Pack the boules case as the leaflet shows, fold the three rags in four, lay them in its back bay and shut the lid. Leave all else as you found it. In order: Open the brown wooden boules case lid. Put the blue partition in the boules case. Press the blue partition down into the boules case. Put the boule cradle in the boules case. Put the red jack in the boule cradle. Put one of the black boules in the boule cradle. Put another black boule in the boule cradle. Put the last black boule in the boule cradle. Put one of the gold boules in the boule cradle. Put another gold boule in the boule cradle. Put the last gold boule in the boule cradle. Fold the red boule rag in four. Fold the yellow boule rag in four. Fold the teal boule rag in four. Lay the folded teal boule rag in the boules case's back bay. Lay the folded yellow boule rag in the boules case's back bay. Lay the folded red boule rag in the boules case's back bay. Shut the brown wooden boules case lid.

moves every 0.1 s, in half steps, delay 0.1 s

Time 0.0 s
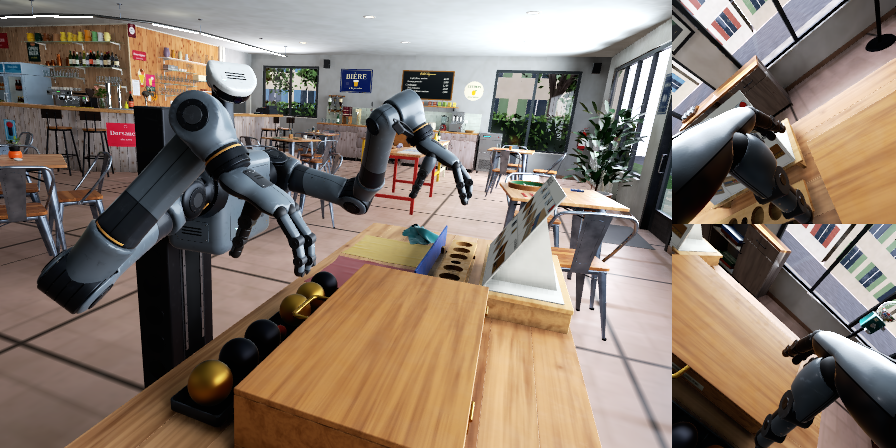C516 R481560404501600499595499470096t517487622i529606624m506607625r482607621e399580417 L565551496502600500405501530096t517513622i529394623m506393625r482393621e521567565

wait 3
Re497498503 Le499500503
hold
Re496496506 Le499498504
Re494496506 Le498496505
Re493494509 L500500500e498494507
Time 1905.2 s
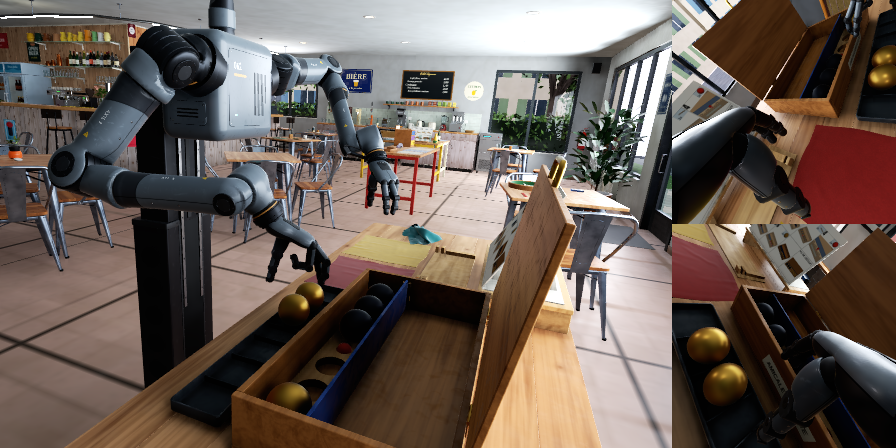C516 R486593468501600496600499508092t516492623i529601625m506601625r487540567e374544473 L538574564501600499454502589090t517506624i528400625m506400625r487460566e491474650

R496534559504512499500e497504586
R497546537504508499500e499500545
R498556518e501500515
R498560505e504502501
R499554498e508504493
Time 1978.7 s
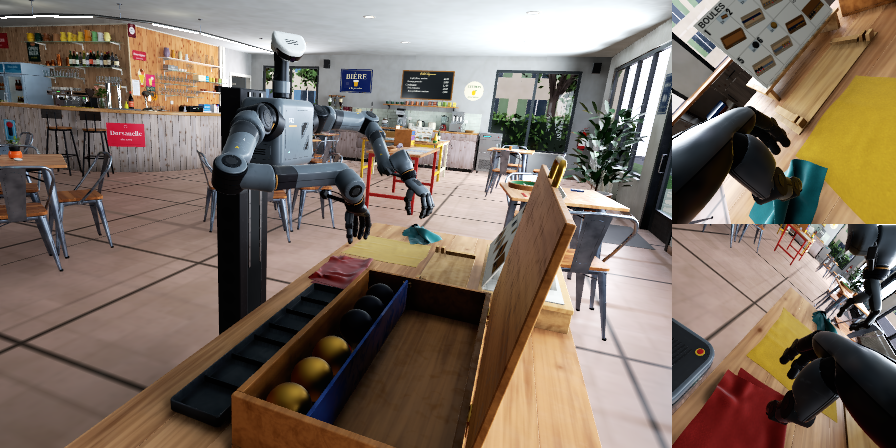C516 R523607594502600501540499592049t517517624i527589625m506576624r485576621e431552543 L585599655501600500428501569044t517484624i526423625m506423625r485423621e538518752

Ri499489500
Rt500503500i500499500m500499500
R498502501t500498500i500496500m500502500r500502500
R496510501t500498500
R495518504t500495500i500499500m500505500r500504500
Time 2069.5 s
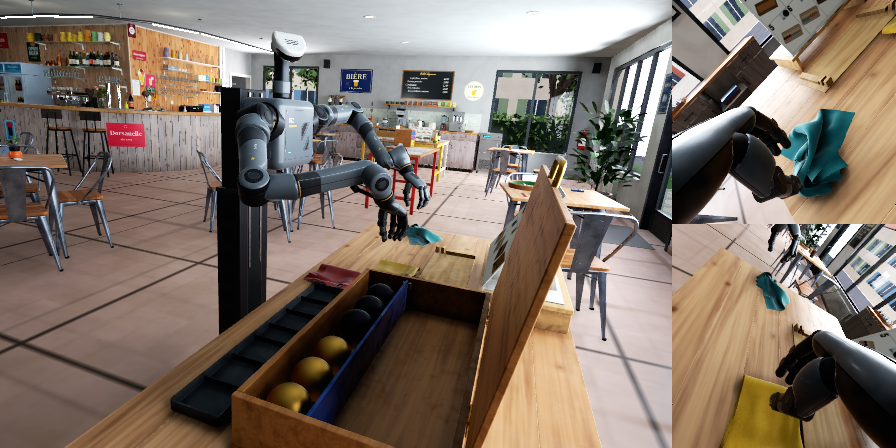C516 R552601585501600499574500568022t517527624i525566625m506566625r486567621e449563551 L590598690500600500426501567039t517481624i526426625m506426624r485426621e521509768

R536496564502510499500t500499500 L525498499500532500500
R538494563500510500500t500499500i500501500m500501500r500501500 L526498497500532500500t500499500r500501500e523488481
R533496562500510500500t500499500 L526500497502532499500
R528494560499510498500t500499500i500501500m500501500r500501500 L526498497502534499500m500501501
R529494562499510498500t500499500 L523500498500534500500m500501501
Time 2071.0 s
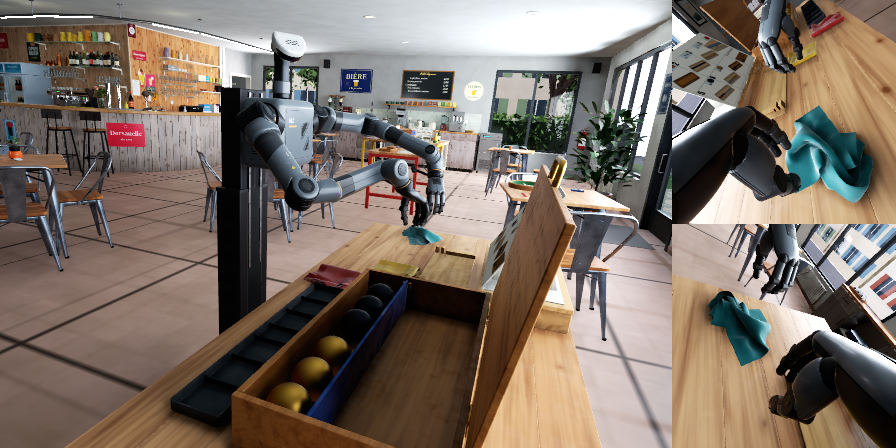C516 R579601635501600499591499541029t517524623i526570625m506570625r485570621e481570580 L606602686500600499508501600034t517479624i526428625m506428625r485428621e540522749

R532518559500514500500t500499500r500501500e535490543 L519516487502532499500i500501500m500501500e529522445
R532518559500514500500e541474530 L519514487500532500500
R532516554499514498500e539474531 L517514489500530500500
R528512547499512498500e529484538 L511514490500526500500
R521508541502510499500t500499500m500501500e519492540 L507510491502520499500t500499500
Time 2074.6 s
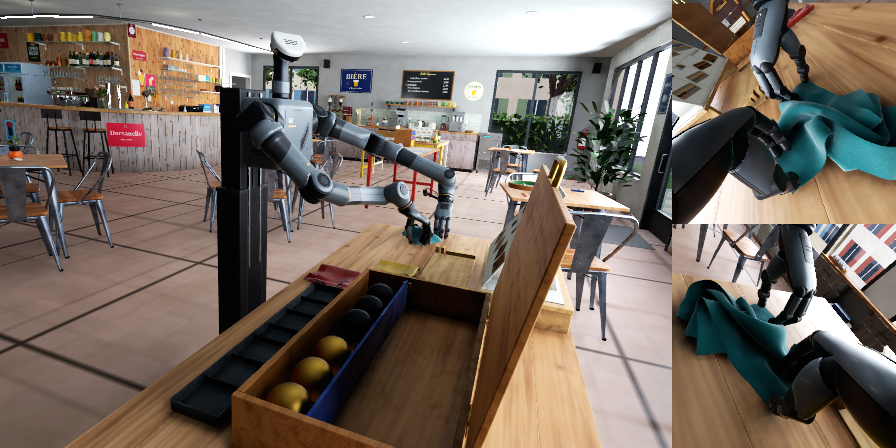C516 R589625654501600499599499515021t517529622i525566624m506569624r486566621e489569601 L614626679501600499524501597024t517472623i525432624m506431624r486434621e548540720

R504508499t503529489i499484495m500491497 L501506502t504470488i499518494m500510497r500503500
Ri499487496m500492498r500497500 L501504502t503476490i499515495m500509498r500503500
R502502499t503515494m500494500r500497500 Lt501487494m500506499r500504500
Ri499488496r500496500 L499502498t502490496i499511497m500504500r500504500
R504504499t502514494i499487496m500495499r500496499 Lt502492497m500504500r500504500
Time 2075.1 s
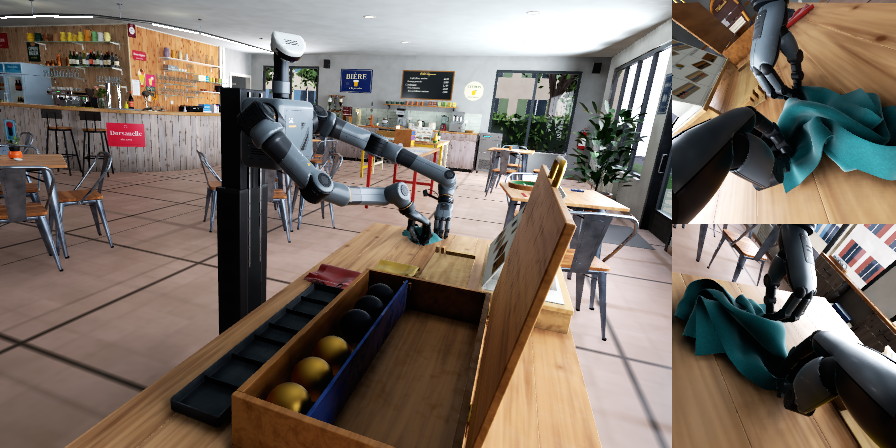C516 R590625654501600499599499515000t518546618i525558623m506560623r486561621e489569602 L614626679500600499524501597000t518449616i524445621m506441622r486439621e548540720

R504504499t502513495m500495499r500495499 L499502498t502496499i499507498r500504500
R504504499t502514494m500494499 L499502498t502496499i499507498m500503500r500504500
R504504499i499487495r500497500 L499502496r500503500
Rt503518491i499484494m500493497r500498500 Lt502493498i499510497m500503499r500503500
Rt503519491i499483494m500493497 Lt503489496i499512496m500504499
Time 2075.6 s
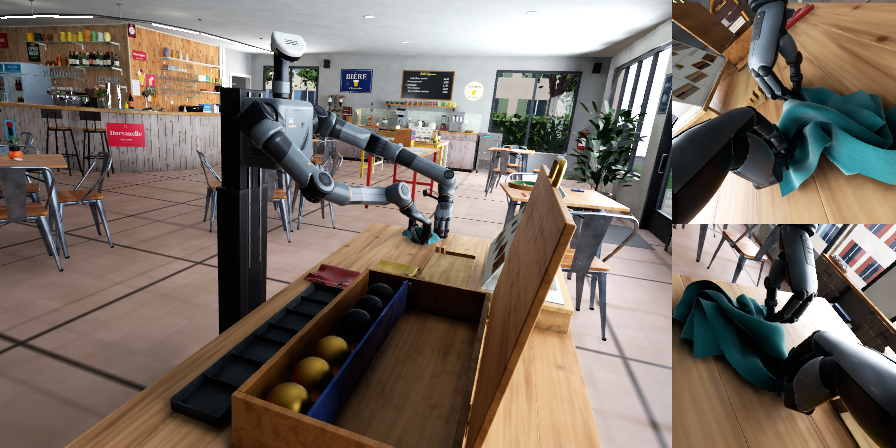C516 R590625654501600499599499515000t518545619i525558624m506558623r487556621e490568602 L613626678500600499524501597000t517450618i524445623m506444623r487445621e548540721

R503504497t503521490i499482493m500493497r500499500 L501502497t504486493i499514494m500505498
R503506497t504522489i498481492m500492497r500498500 L501504496t505482490i499517492m500507497r500502500
Rt504523488i498480491 Lt505482490m500508497
R503506497i498479491m500491496r500498500 L501502497t505482490
R501506497m500490496 Li499517493r500501500
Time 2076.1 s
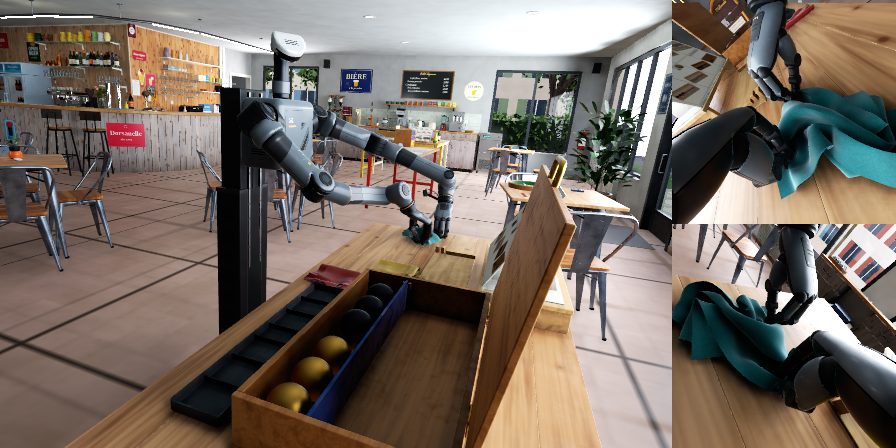C516 R591625654502600499599498515000t516547619i524558624m506558624r487554621e490568603 L613626678500600499524501597000t516449618i524446623m506445623r487447621e548540721

Rt505522488 Lt505481489
Rr500499500 Li499517492m500508496r500501500
Ri498479490 Lt505480489i499518491r500501500
Rt506523487m500489495
Lr500501500
hold
Lm500509496
Ri498480491
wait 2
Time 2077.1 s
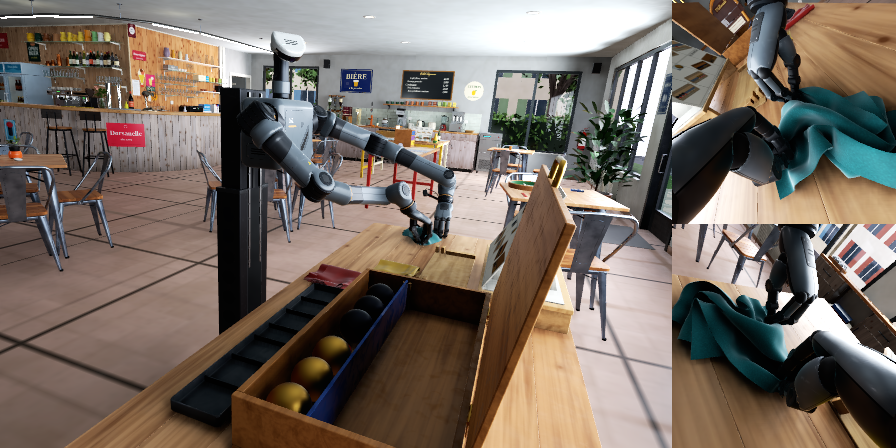C516 R591625654502600499599499515000t514547619i524556624m506558624r487552621e490568603 L613626678500600499524501597000t516449618i524446623m506446623r487449621e548540721

hold
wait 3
R499500496 L500496500
R499490496500498500500 L500486500
R498474494500494500500r500499500 L499474498e503478520
R495460493500492500500 L497462497
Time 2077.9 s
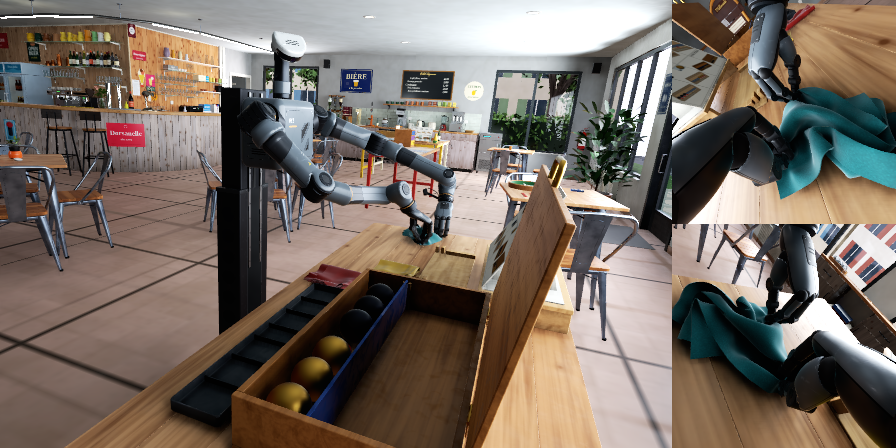C516 R591623653501600499599499517000t514547619i524556624m506558624r487552621e490568601 L613623678500600499524501597000t516449618i524446624m506446623r487449621e548538724

R492454490500490500500 L494454494499500498500
R491456486497486497500e501492461 L489452493497500497500
R489458483495482493500 L483456489495504493500
R487460477493480492500 L480462486496506489500
R485462471492478490500 L476464485496506489500
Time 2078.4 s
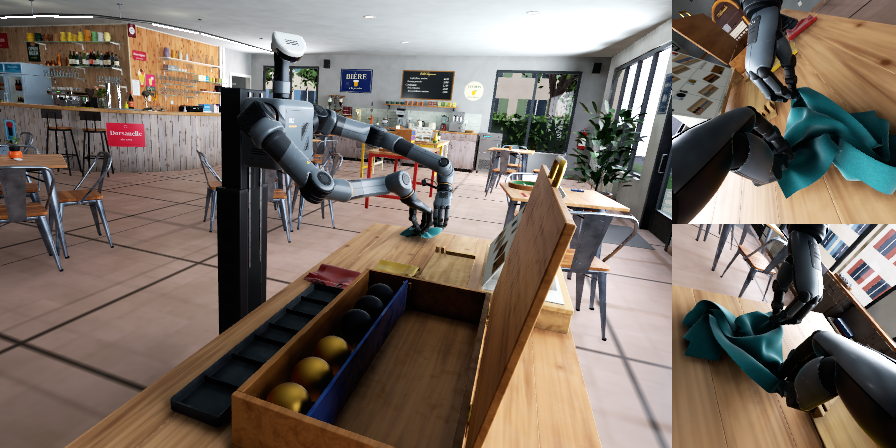C516 R588611649506600496595495530000t514547619i524556624m506558624r487551621e489566590 L610612675506600497526501596000t516449618i524446624m506446623r487449621e546530736

R487464469492478490500 L472464487496506489500
R486462467492478490500 L472462487495506487500e483466542
R487460469491478488500 L474462486495506487500e487466534
R487460469491478488500 L475460484495506487500
R487462471492478490500 L474462482495506487500
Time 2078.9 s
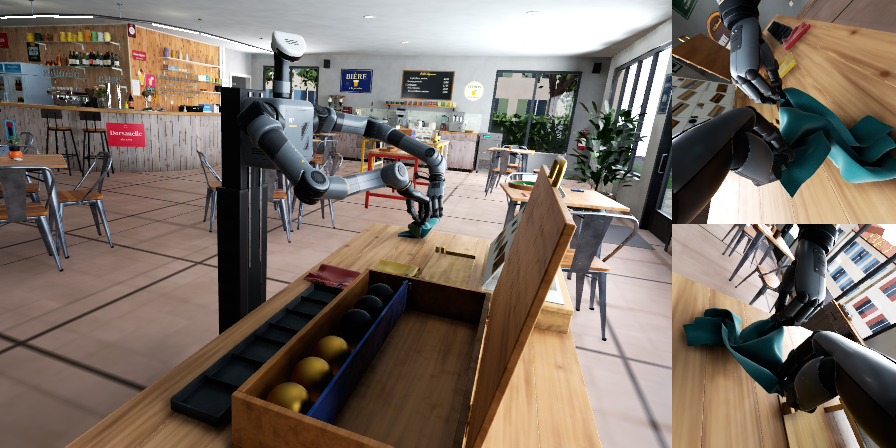C516 R585601641518598490586489550000t514547619i524555624m506558624r487551621e485564578 L604602671517598493532501595000t516449618i524446624m506446623r487449621e542522746

R489460470492478490500 L476460481493506488500
R487462471492478490500 L477462485493506488500
R487458469490478489500 L479460482495506487500
R487456469490478489500 L480458480495506487500
R487454471488480490500 L482452475495506487500
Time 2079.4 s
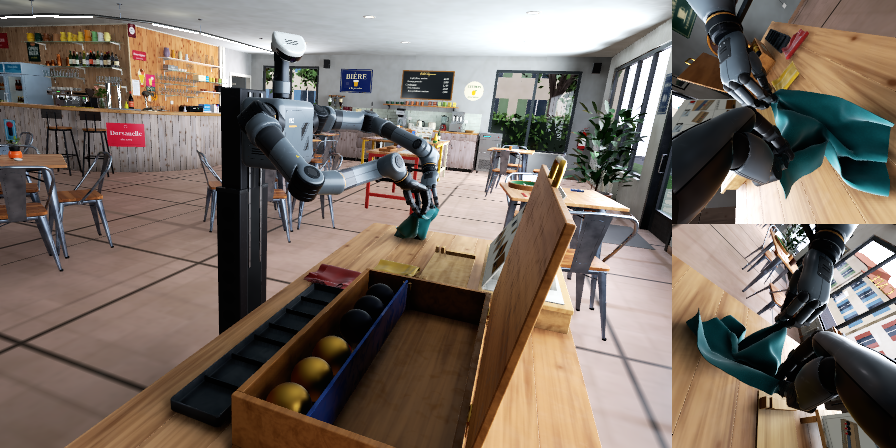C516 R582589633531594487572485568000t514547619i524555624m506558624r487551621e482558566 L598591666529595487537502593000t516449618i524446624m506446623r487449621e538516753

R486452473486482490500 L485450476495504485500t505480488
R489448476484482491500 L484448478495502485500
R489444476483482489500 L482446481495502485500e483466517
R489446474485482488500 L482446481494504483500
R488446472485482488500 L482446481496504482500
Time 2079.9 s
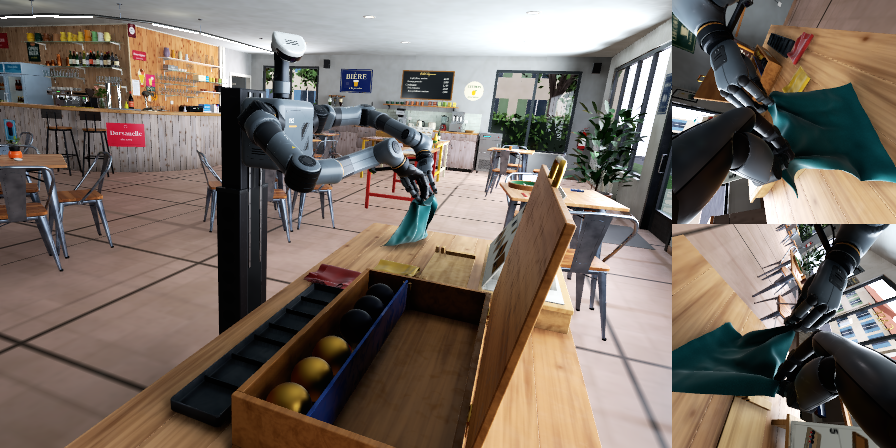C516 R579575626543588480558489581000t514547619i524555624m506558624r487551621e480550557 L594577660542589481540500592000t516449618i524446624m506446623r487449621e534508757

R488446472484482491500 L482448479496502484500
R487444471484482491500 L483448476495502485500
R487444471486482490500 L483448476495504485500
R489448474486482490500 L484448478495504485500
R490458478487486492500 L486456479495502487500
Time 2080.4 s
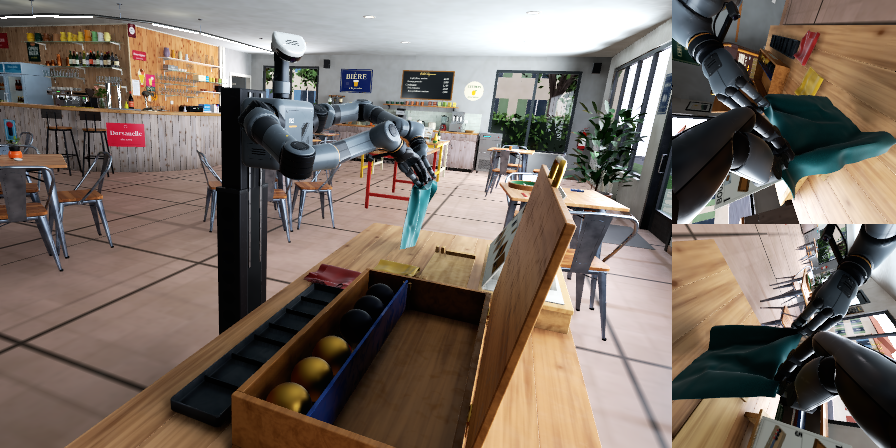C516 R576560618555580477543496590000t514547619i524555624m506558625r487551621e476539549 L590563654554581476542498591000t516449618i524446624m506446623r487449621e531504759

R494468483489488493500 L490466484496502489500
R496478489492492495500 L494474489497502492500
R497484492494494496500 L495482493498500494500
R497490497
hold
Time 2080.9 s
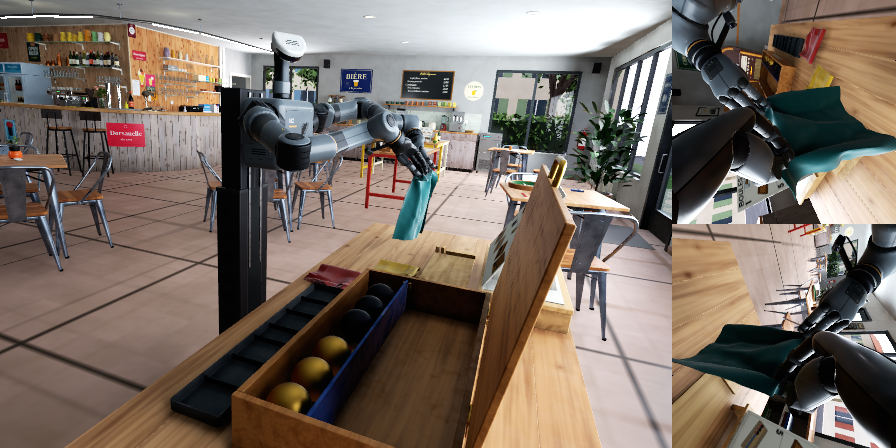C516 R575555616561576476536501593000t514547619i524555624m506558625r487551621e474535546 L589557651559577474543498590000t516449618i524446624m506446623r487449621e530502760

L500500500
hold
hold
hold
hold
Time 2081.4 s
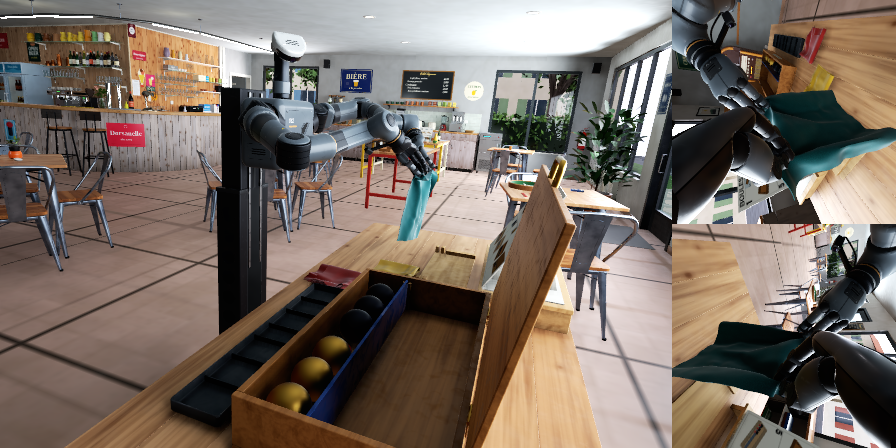C516 R575554615560576476536501593000t514547619i524555624m506558625r487551621e474535546 L589557651559577474543498590000t516449618i524446624m506446623r487449621e530502760

hold
hold
hold
hold
hold
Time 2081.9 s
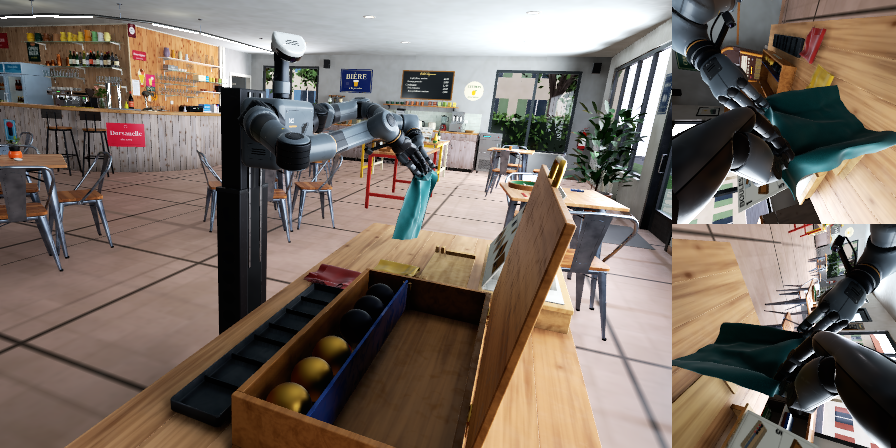C516 R575554615560576476536501593000t514547619i524555624m506558625r487551621e474535546 L589557651559577474543498590000t516449618i524446624m506446623r487449621e530502760

hold
hold
hold
hold
hold
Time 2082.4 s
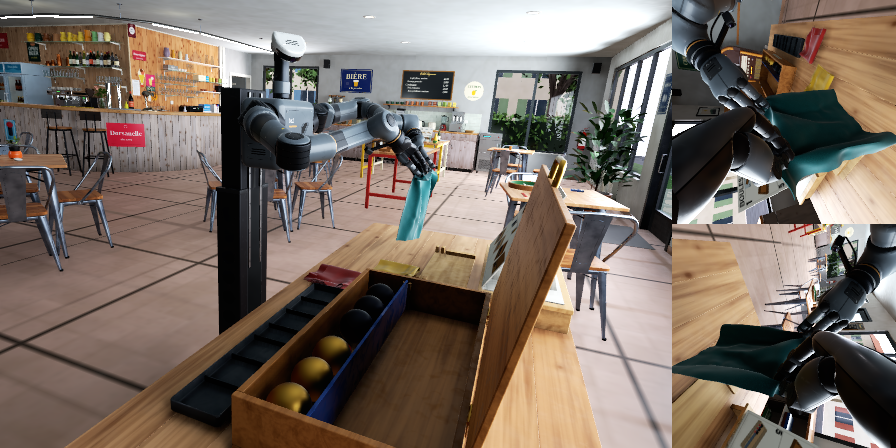C516 R575554615560576476536501593000t514547619i524554624m506558625r487551621e474535546 L589557651559577474543498590000t516449618i524446624m506446623r487449621e530502760

hold
hold
hold
hold
hold
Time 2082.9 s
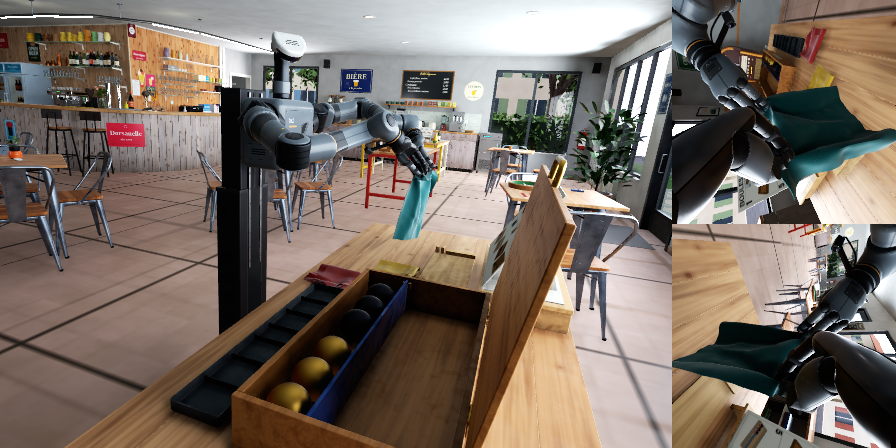C516 R575554615560576476536501593000t514547619i524554624m506558625r487551621e474535546 L589557651559577474543498590000t516449618i524446624m506446623r487449621e530502760

hold
hold
hold
hold
hold
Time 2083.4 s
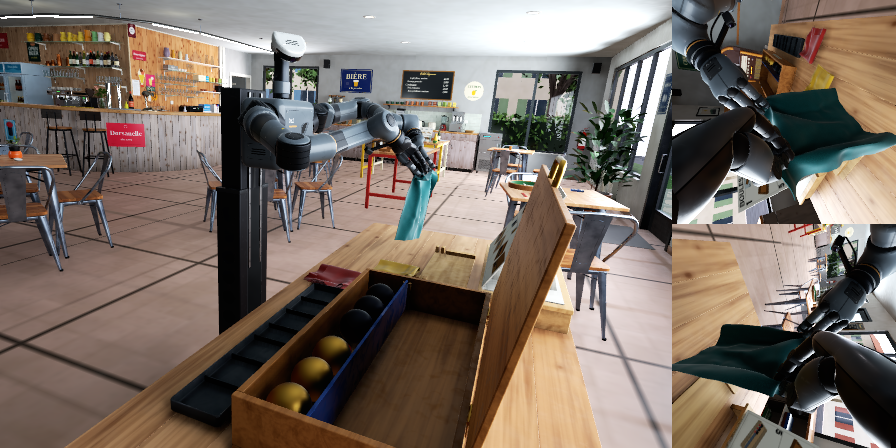C516 R575554615560576476536501593000t514547619i524554624m506558625r487551621e474535546 L589557651559577474543498590000t516449618i524446624m506446623r487449621e530502760

hold
hold
hold
hold
hold
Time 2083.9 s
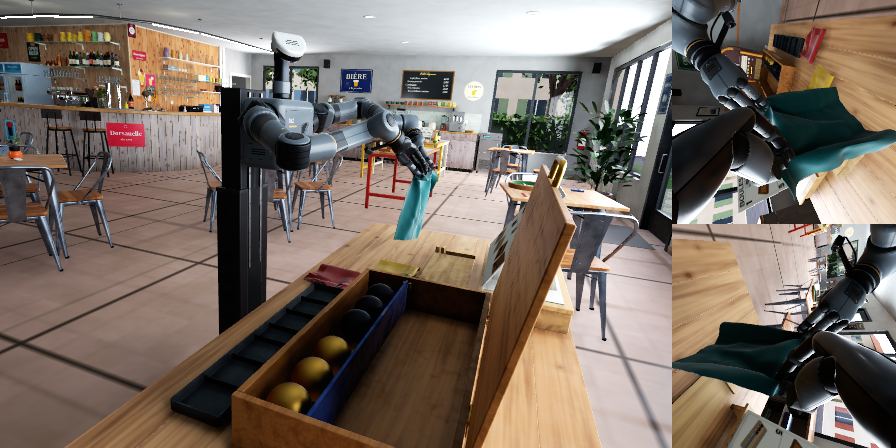C516 R575554615560576476536501593000t514547619i524554624m506558625r487551621e474535546 L589557651559577474543498590000t516449618i524446624m506446623r487449621e530502760

hold
hold
hold
hold
hold
hold
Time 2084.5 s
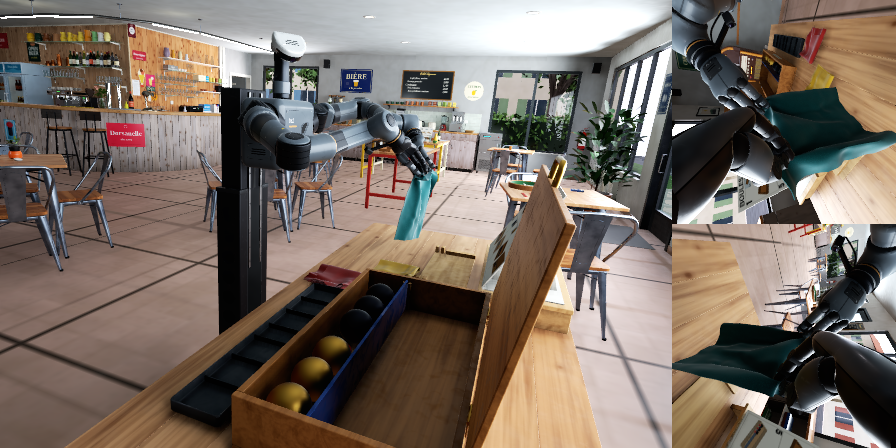C516 R575554615560576476536501593000t514547619i524554624m506558625r487551621e474535546 L589557651559577474543498590000t516449618i524446624m506446623r487449621e530502760

hold
hold
hold
hold
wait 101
R501502497 L502500499500496500500
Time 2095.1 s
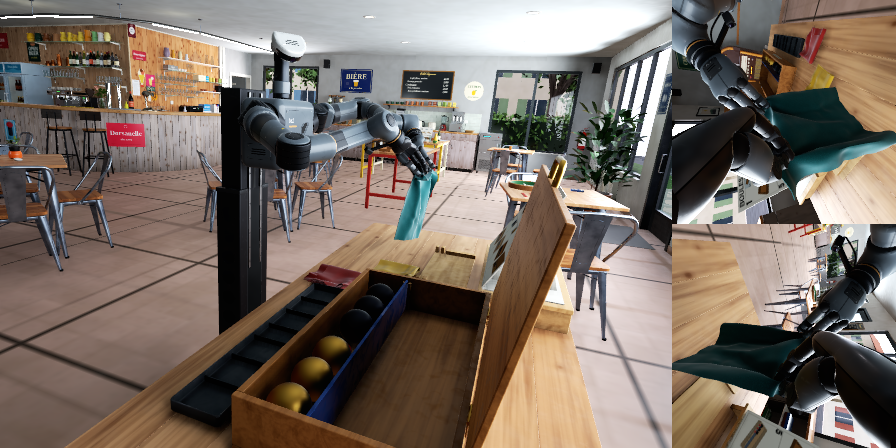C516 R575554615560576476536501593000t513547619i524554624m506558625r487551621e474535546 L589557651559577474543498590000t516449618i524446624m506446623r487449621e530502760

R503504497501498502500 L506500498501490502500
R507504495502498506500 L507502495499482504500
R509502495503496508500t508524487 L511502494500476506500
R511502494503496508500 L512504493501472508500
R512504491502496506500i499482491 L515504495501472508500
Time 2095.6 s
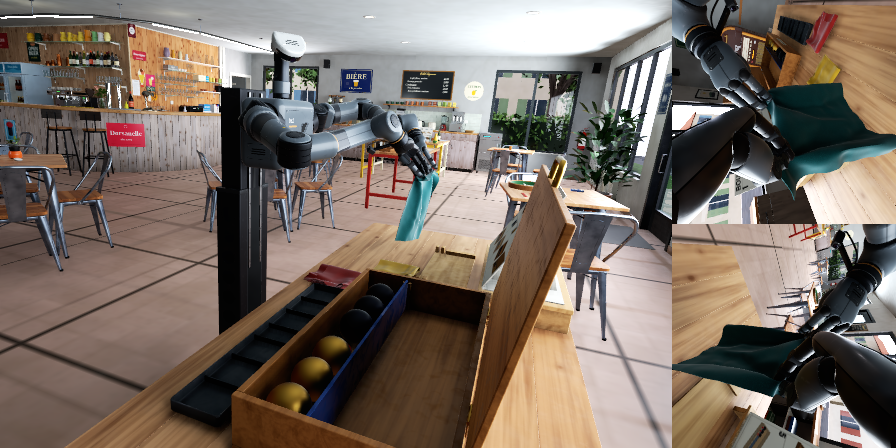C516 R577555614557579478534501594000t513547619i524554624m506558625r487551621e476534547 L591557650559579485527499596000t516449618i524446624m506446623r487449621e532504759

R512504491503496508500 L514504493500472506500
R514502491503494508500 L512502493500470506500
R514504493503494508500 L512502493500470506500
R512506493505496507500 L513502495500470506500e517506481
R512506493505496507500 L513504495500472506500
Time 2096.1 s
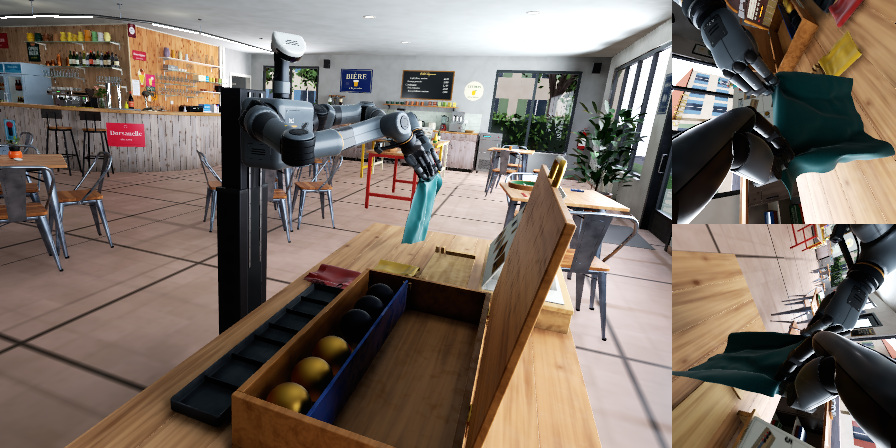C516 R580557612553583483530500595000t513547619i524554624m506558625r487551621e478532548 L595558649555583501500499600000t516449618i524446624m506446623r487449621e536507754

R510504492502496506500 L511502494500474506500
R508504493502496506500 L509502497500478506500
R507502495 L508502497499482504500
R508502497501498504500 L504502499499486504500
L504502499501490502500
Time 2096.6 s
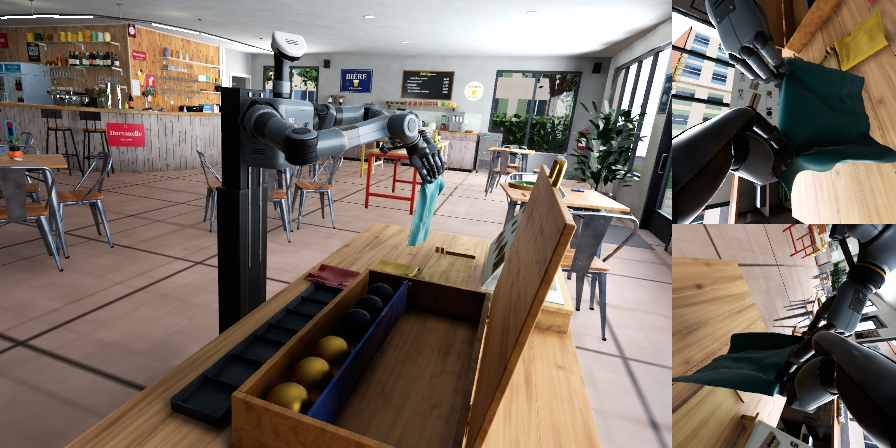C516 R582558611549586486527500596000t513547619i524554624m506558625r487551621e480532549 L597559648549586511481499598000t516449618i524446624m506446623r487449621e539509750

R502498499
hold
hold
R500500500
hold
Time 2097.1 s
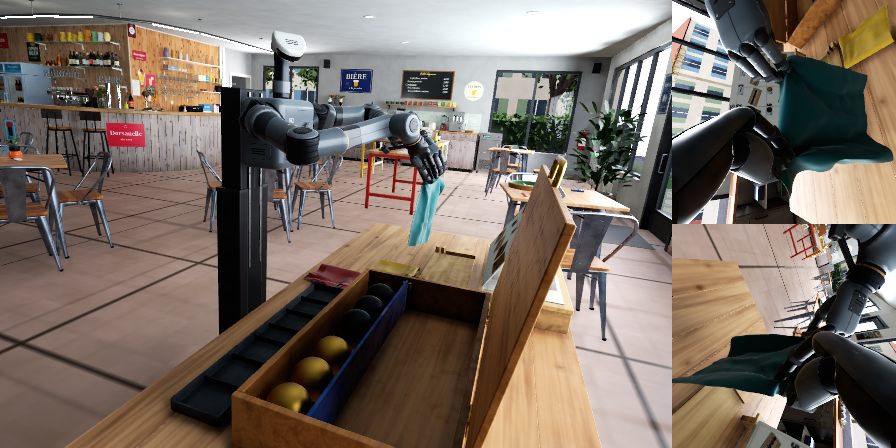C516 R583558611549586487527500596000t513547619i524554624m506558625r487551621e481531549 L597559648549586512479498598000t516449618i524446624m506446623r487449621e540509750

hold
hold
hold
hold
hold
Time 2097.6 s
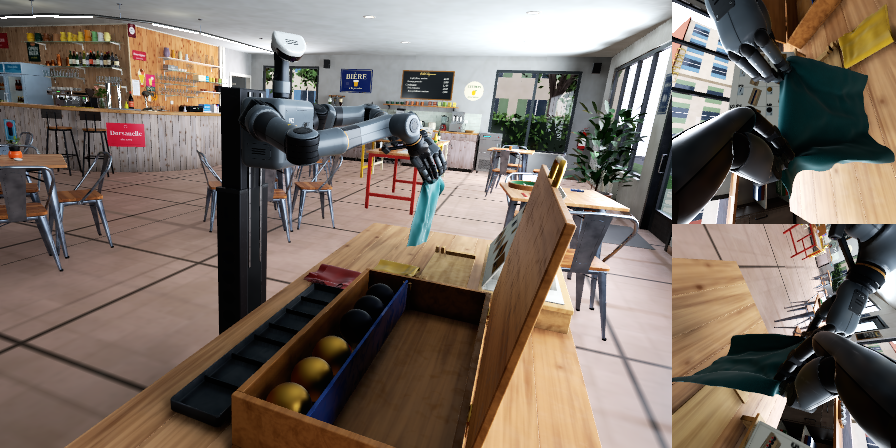C516 R583558611549586486527500596000t513547619i524554624m506558625r487551621e481531549 L597559648549586512479498598000t516449618i524446624m506446623r487449621e540509750

hold
hold
hold
hold
hold
hold
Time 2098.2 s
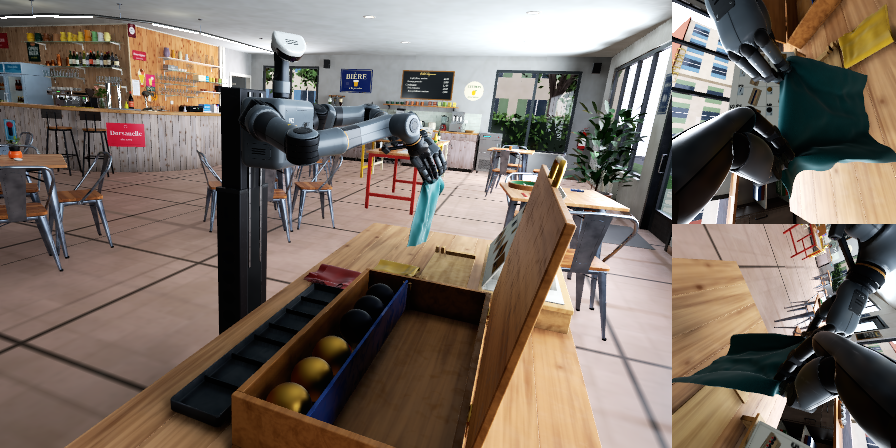C516 R583558611549586486527500596000t513547619i524554624m506558625r487551621e481531549 L597559648549586512479498598000t516449618i524446624m506446623r487449621e540509750

hold
hold
hold
hold
hold
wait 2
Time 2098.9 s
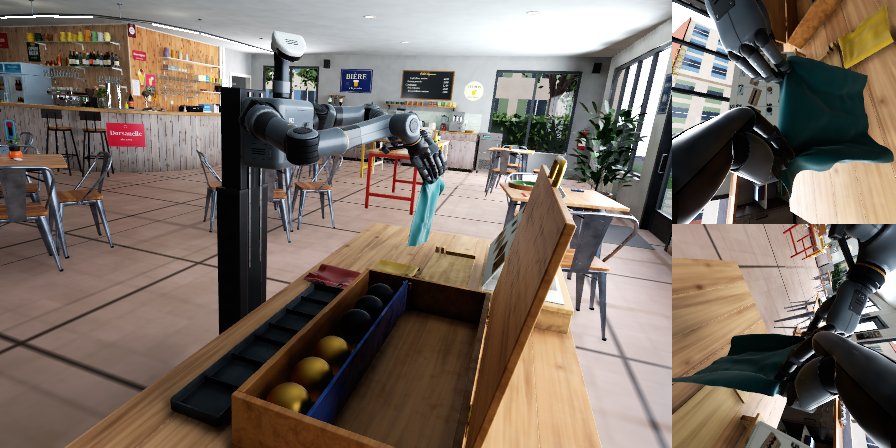C516 R583558611549586486527500596000t513547619i524554624m506558625r487551621e481531549 L597559648549586512479498598000t516449618i524446624m506446623r487449621e540509750

hold
hold
hold
hold
hold
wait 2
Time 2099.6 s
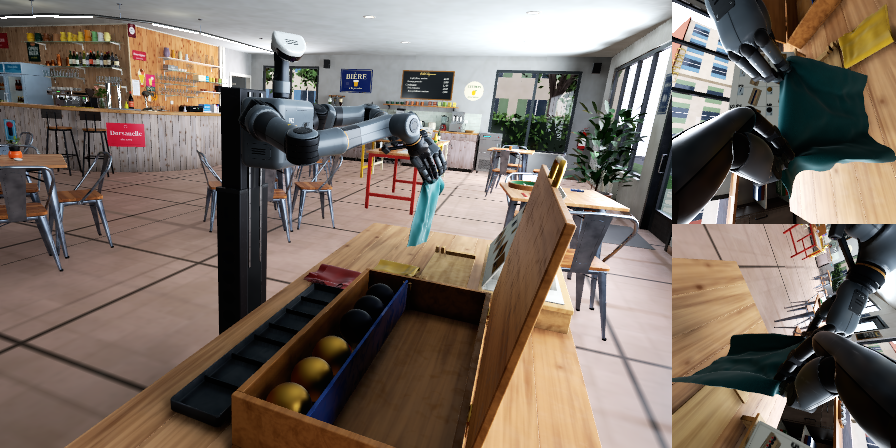C516 R583558611549586486527500596000t513547619i524554624m506558625r487551621e481531549 L597559648549586512479498598000t516449618i524446624m506446623r487449621e540509750

hold
hold
hold
hold
hold
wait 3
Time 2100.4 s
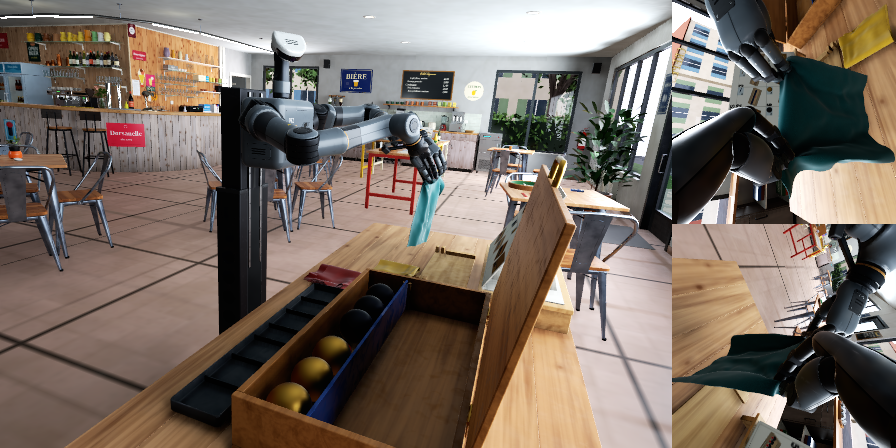C516 R583558611549586486527500596000t513547619i524554624m506558625r487551621e481531549 L597559648549586512479498598000t516449618i524446624m506446623r487449621e540509750

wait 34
R494506502 L494506502499502503500
R489512506501502502500 L491514505
R484524510501504504500 L486522509499504503500
R479534512501504504500e490508495 L481528511499508504500
R473538514501504504500 L475532513499510504500
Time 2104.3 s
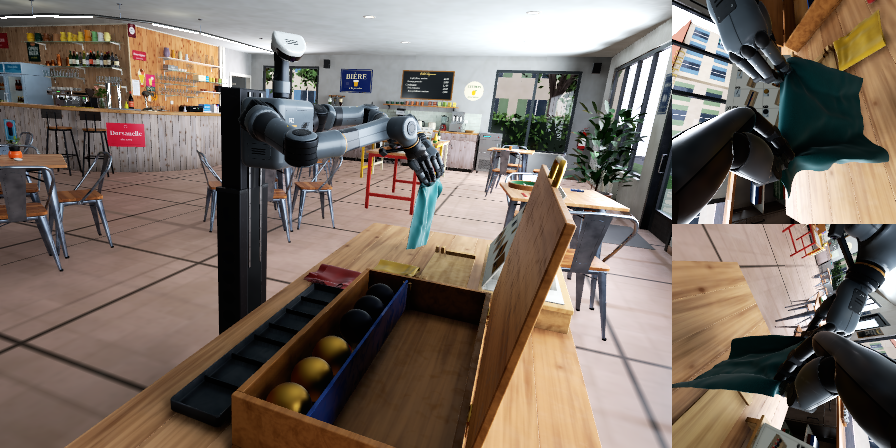C516 R580563613547587486529500596000t513547619i524554624m506558625r487551621e479533549 L594564649547588510482498598000t516449618i524446624m506446623r487449621e538510752

R471534515501504504500 L471532515499508504500
R467532514 L468530516499508503500
R465528515501502502500 L468526516499508503500
R465526515501504502500 L465526515501506502500
R465524515501504504500 L462526512501506502500
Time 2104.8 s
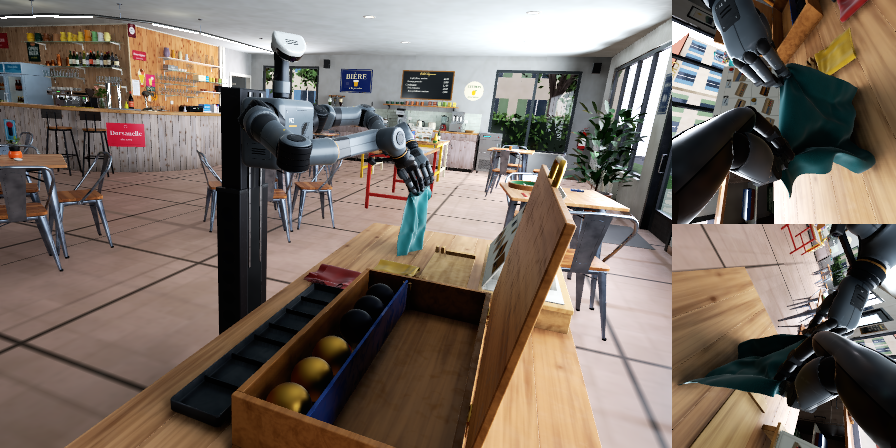C516 R571571617545588485532500595000t513547619i524554624m506558625r487551621e474537547 L586572653546589506490499599000t516449618i524446624m506446623r487449621e534511757

R464524513 L462526514501506504500
R466522512499502503500 L464526513499506504500
R466524512501504502500 L464526513499508503500
R465524515501504502500 L463526515499508503500
R465526515501502504500 L465526515501506502500
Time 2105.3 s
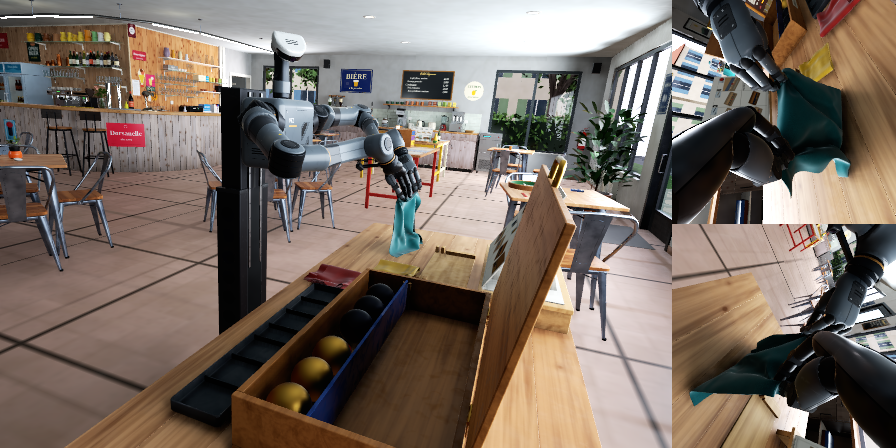C516 R562578620542589484535500594000t513547619i524554624m506558625r487551621e469541546 L576579657544590503496499600000t516449618i524446624m506446623r487449621e529511762

R465528515501502504500 L465526515501506502500
R463528515501502502500 L465526515499508504500
R461526516501504502500 L463526515499508504500
R463526515501504504500 L463528515499508504500
R465526515501504504500 L463530515499508504500
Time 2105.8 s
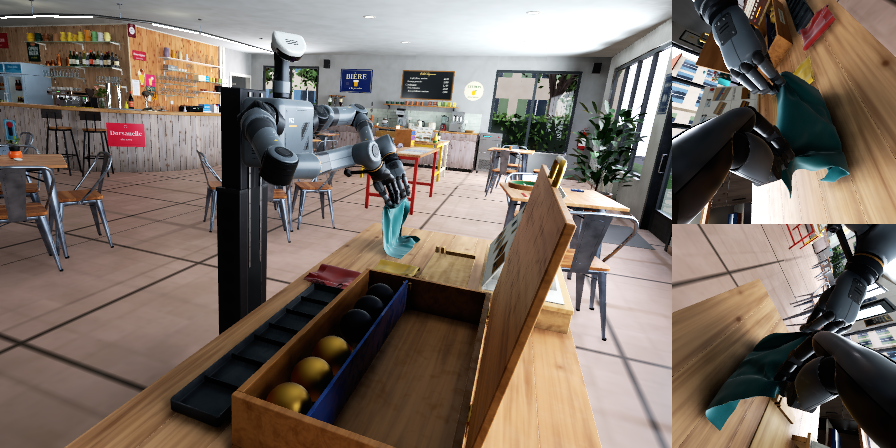C516 R552585624539591484537500593000t513547619i524554624m506558625r487551621e464546546 L566586661541591500503499600000t516449618i524446624m506446623r487449621e525511766

R467528514501504504500 L465532515501510504500
R465530515502504506500m500488494 L468532516502510506500
R464532513 L468532516500508506500
R462532514501502504500 L468530516499508504500
R464532513501504504500 L467528514499510504500
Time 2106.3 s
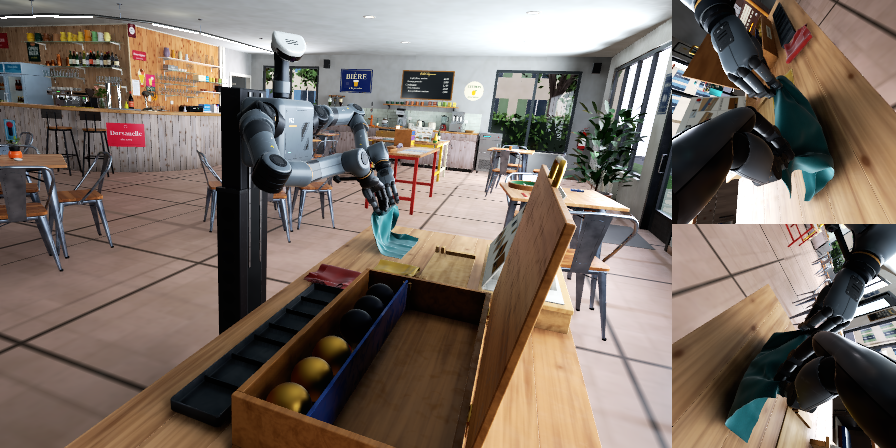C516 R542593628535592484540500592000t513547619i524554624m506558625r487551621e458552546 L557594665537593497511499599000t516449618i524446624m506446623r487449621e521511768

R469528515504504505500 L469526513499510504500
R475524513 L471526513501508504500
R480520509501502504500 L476522511501506504500
R485516505 L482516509
R489512504 L488510507501502502500
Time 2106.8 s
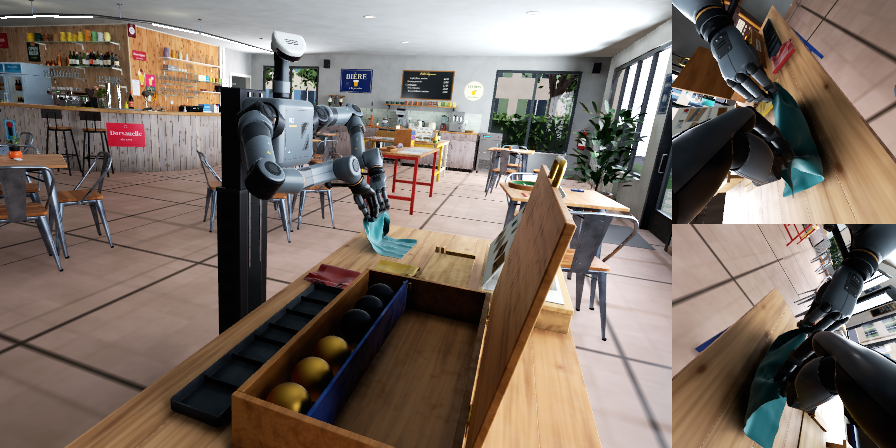C516 R536599631532594485542500591000t513547619i524554624m506558625r487551621e455556548 L550600668534594495518499598000t516449618i524446624m506446623r487449621e519511770

hold
L498502501
hold
hold
hold
R499500498500502500500
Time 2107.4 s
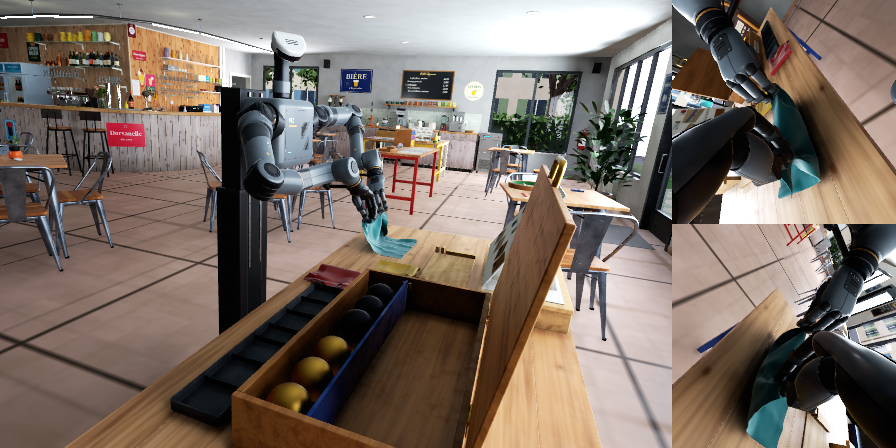C516 R535600631532594485542500591000t513547619i524554624m506558625r487551621e454557548 L549601669534594495518499598000t516449618i524446624m506446623r487449621e519512770

hold
hold
hold
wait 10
R496504501501500504500 L498502501499500504500
R494508500505498507500 L497506503501502508500
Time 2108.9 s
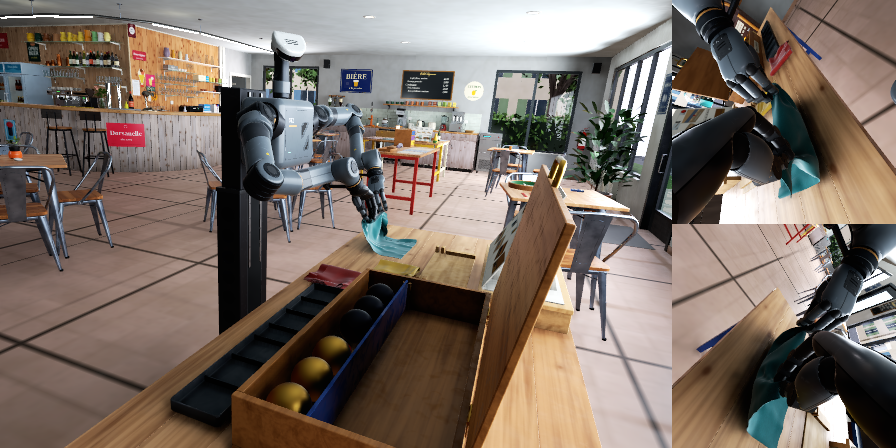C516 R535600631531594485543500590000t513547619i524554624m506558625r487551621e454557548 L549601669533594495519499598000t516449618i524446624m506446623r487449621e519511770

R492514501507498512500 L493514505503502514500
R489520504508498516500 L491518503502502518500
R488522507509498520500 L489522504503504520500e521494482
R489522506509498520500 L489524506504504522500
R489524504510498522500 L489526506504504524500
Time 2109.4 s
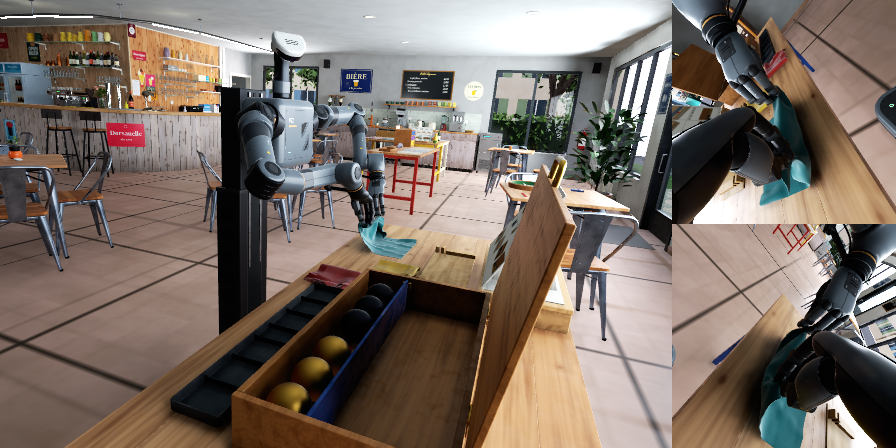C516 R532606632517598493541500591000t513547619i524554623m506558625r487551621e456556548 L546606670517598496521500598000t516449618i524446624m506447623r487449621e524510767

R486524503510498522500 L488528507504504524500
R488524502509498520500 L489528506504502522500
R491524503509498520500 L489528506504502522500
R491526503509500520500 L491526505506502521500
R491526503509500518500 L493526505505504519500
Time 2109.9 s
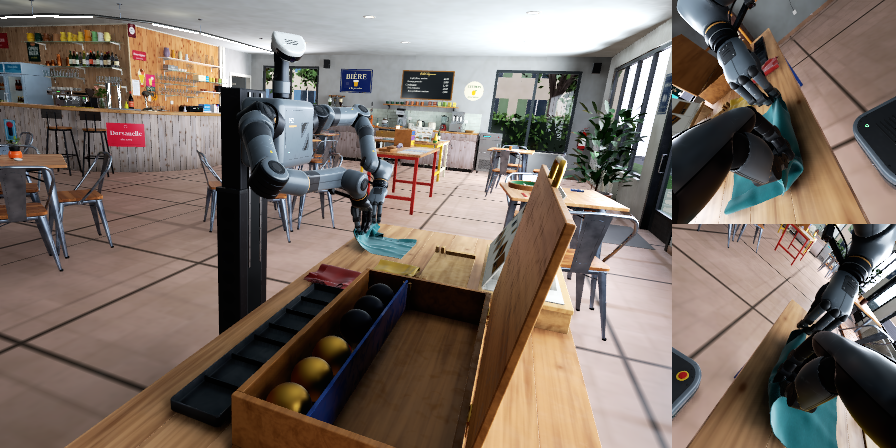C516 R528613634498600502540499592000t513547619i524554623m506558625r487551621e458555548 L542614672497600500524501597000t516449618i524446624m506447623r487449621e529513762

R491526503508500516500 L492528503504504518500
R492526503507500514500 L492526503504502518500
R494524502505500513500 L494522502503502514500
R495520504504500511500 L496518501502502512500
R497512503503500508500 L496514501
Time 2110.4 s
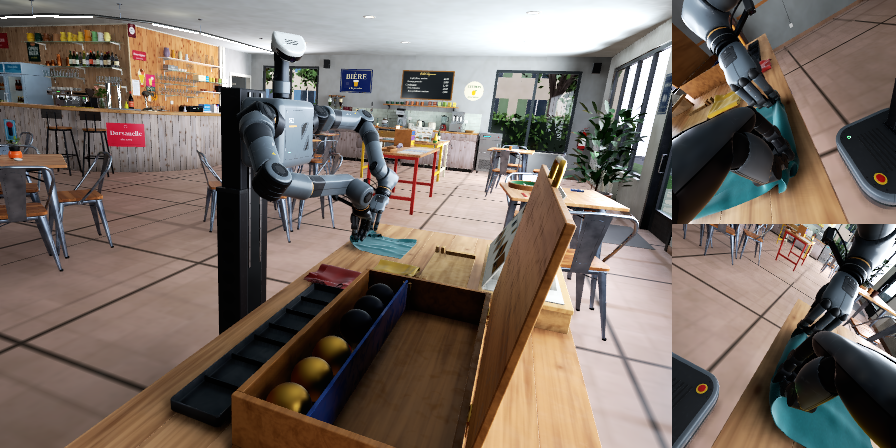C516 R526619635485599508540499592000t513547619i524554623m506558625r487551621e460557550 L540620673482598503527502596000t516449618i524446624m506447623r487449621e533518758

R497508499502500506500 L497510503502500506500
hold
hold
R500500500
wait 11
R499500498t508524487 L501498502t505480489i499518492
R499498496t507516493i499488495m500491496r500502500 L501498504t504488494i499513494m500504498r500498500
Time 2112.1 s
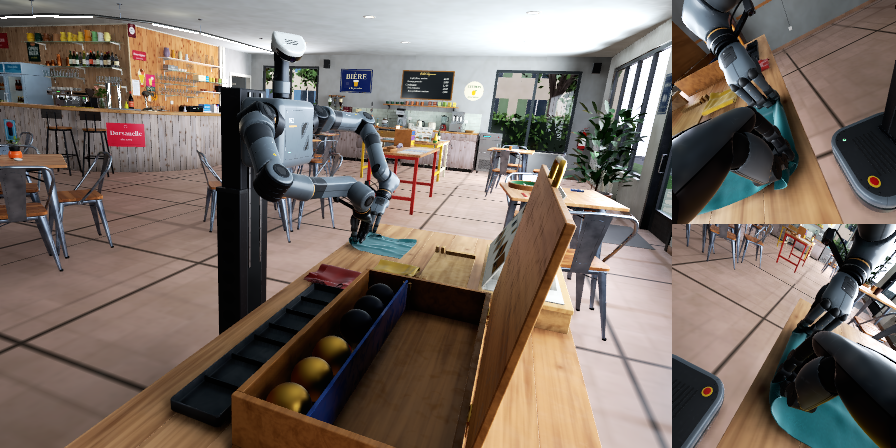C516 R526620635482598508540499592000t513547619i524554623m506558625r487551621e460557551 L540621673480598504527502596000t516449618i524446624m506447623r487449621e534519758

R497498492t505498500i500500499m500499498r499508501 L502498506t502506502i500500499m500496500r499492500
R495498491t504489504i500505501m500500499r499508500 L503498508t501515505i500497501m500495502
R495498491t504481504i501512501m500506499r499508500 L503496509t501523505i501492500m500489502r499492500
R497494492t504485503i501507501m500503500r500504500 L505492507t501517504i500496500m500495501r500496500
R498484494499506498500t501489501i501508500m500507500r499507500 L505484507501498496500t500513501i501492500m500493500r499493500
